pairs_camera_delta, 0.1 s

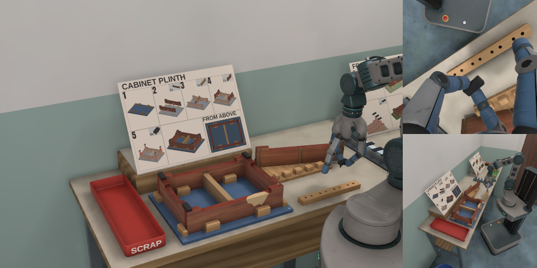R 457 82 1613, 0 90 44, -62 -35 71, 9, tips 0 -13 157, 97 0 156, 0 15 157, -98 0 156. Base. Camera 885, -1 -90 -44

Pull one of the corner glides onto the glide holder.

position x=+23 y=+11 z=+15 rotation rx=+0.3 ry=+6.9 rz=+2.9 grip=-9 thumb thumb_x=+0 thumb_y=+15 thumb_z=-8 index index_x=-2 index_y=+0 index_z=+1 middle middle_x=+0 middle_y=-24 middle_z=-14 ring ring_x=+0 ring_y=+0 ring_z=+0 | base forward=+0 left=+0 turn_left=+0.0
